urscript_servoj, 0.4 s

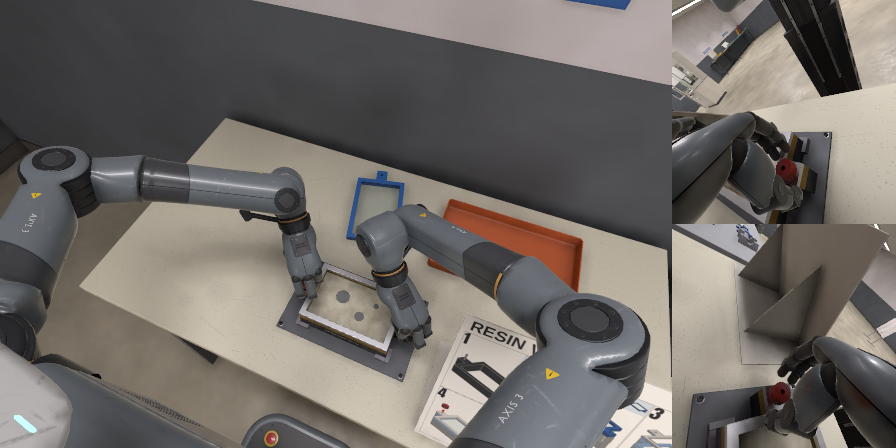R joints 81 48 -99 88 -85 98 5, 441 -174 944, 0 0 -100, -64 -77 0, 46, tips 17 15 123, 26 78 125, 6 78 125, -13 40 66. L joints 70 52 -81 102 119 -68 -87, 445 66 943, 1 -1 -100, 76 65 0, 46, tips 16 -15 123, 26 -78 125, 6 -78 125, -13 -41 66. Torso joints 748. Base. Camera 156 -164 1699, 50 24 -83, 39 -92 -3
servoj([1.4089, 0.8354, -1.7363, 1.5388, -1.4801, 1.7091, 0.0837]) # right
rq_move(132) # right
set_thumb([0.017, 0.015, 0.123]) # right
set_index([0.026, 0.078, 0.125]) # right
set_middle([0.006, 0.078, 0.125]) # right
set_ring([-0.013, 0.040, 0.066]) # right
servoj([1.2163, 0.9081, -1.4112, 1.7866, 2.0711, -1.1900, -1.5140]) # left
rq_move(132) # left
set_thumb([0.016, -0.015, 0.123]) # left
set_index([0.026, -0.078, 0.125]) # left
set_middle([0.006, -0.078, 0.125]) # left
set_ring([-0.013, -0.041, 0.066]) # left
set_torso([0.748])
set_base([0.000, 0.000, 0.0000])

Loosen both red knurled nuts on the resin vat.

servoj([1.2562, 0.9457, -1.6269, 1.4162, -1.1444, 1.5918, 0.6351]) # right
rq_move(133) # right
set_middle([0.006, 0.077, 0.125]) # right
servoj([1.3366, 0.6474, -1.4969, 1.6116, 1.9971, -1.6334, -2.1558]) # left
set_middle([0.006, -0.077, 0.124]) # left
set_base([0.000, 0.000, -0.0002])
